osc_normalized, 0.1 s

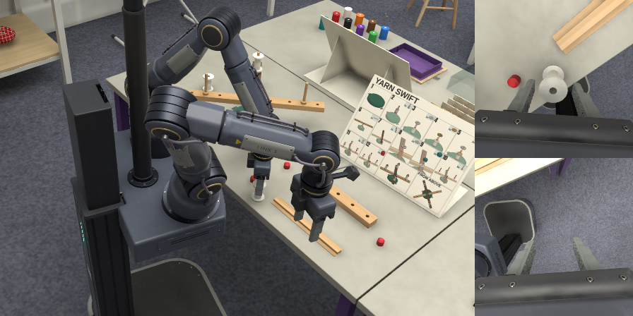R 208 -477 313, 0 0 -100, 0 -100 0, 58. L 312 -91 60, 0 0 -100, -48 -88 0, 57. Base. Camera -362 -1153 1260, 36 66 -66, 90 -43 7

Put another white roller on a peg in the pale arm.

[0.000, 0.000, 0.000, 0.000, 0.000, 0.000, -0.05, 0.000, 0.000, 0.000, 0.000, 0.000, 0.000, 0.08, 0.000, 0.000, 0.000]
